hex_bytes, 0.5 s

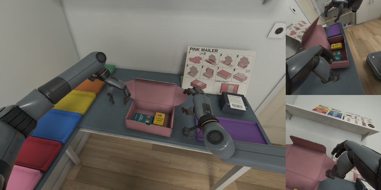R 186 407 425, -24 60 76, 23 -73 65, 56, tips 17 10 124, 27 83 124, 6 83 125, -16 83 121. L -121 478 496, -2 97 -26, -99 -6 -14, 44, tips 17 -17 123, 26 -77 125, 6 -77 124, -15 -77 121. Base. Head 9 41. Camera 1401, 0 66 75, 100 0 0

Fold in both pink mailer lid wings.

6A387C8219FD98094F6AF80080080080080080080080080080080080076290D71F9A6A105018AC800800800800800800800800800800800800800800800800800
